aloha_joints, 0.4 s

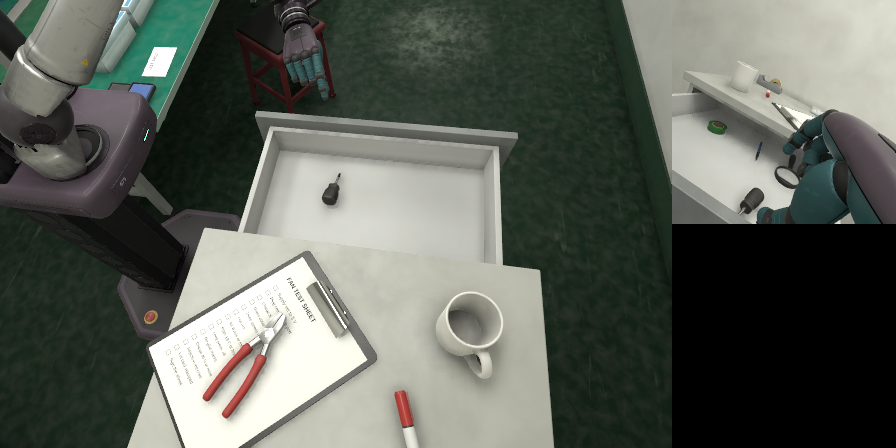R joints -39 55 18 78 109 -104 -26, 524 232 191, 37 -47 -80, 17 -81 56, 40, tips 15 9 124, 15 85 125, 6 43 74, -10 40 66, -21 39 59. Torso joints 656. Camera 682 -368 780, -12 44 -89, 99 16 -6
[-0.673, 0.953, 0.310, 1.357, 1.903, -1.820, -0.453, 0.42, 0.015, 0.009, 0.124, 0.015, 0.085, 0.125, 0.006, 0.043, 0.074, -0.010, 0.040, 0.066, -0.021, 0.039, 0.059, 0.656]

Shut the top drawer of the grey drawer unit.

[-0.914, 1.284, 0.075, 0.902, 2.062, -1.893, -0.410, 0.42, 0.015, 0.009, 0.124, 0.015, 0.085, 0.126, 0.006, 0.043, 0.074, -0.010, 0.040, 0.066, -0.022, 0.040, 0.059, 0.655]
